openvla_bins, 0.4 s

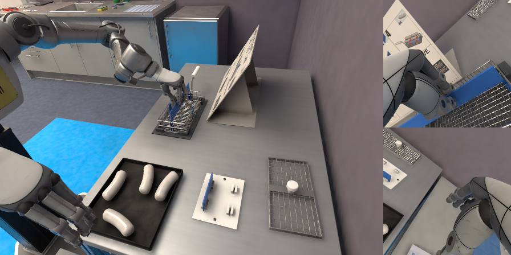R -219 139 368, 7 77 63, 95 13 -26, 104, tips 9 -10 133, 25 112 135, 7 113 135, -11 113 131. L -51 -105 911, 25 69 68, -95 5 30, 0, tips 17 -42 134, 25 -54 136, 8 -56 135, -11 -47 60. Base. Camera 583, -7 -77 -63

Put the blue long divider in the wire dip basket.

128 128 128 128 128 128 255 128 128 128 128 128 128 128 128 128 128 128 128 129 133 132 129 129 127 0 127 128 128 129 124 130 128 129 127 128 128 128 128 128 128
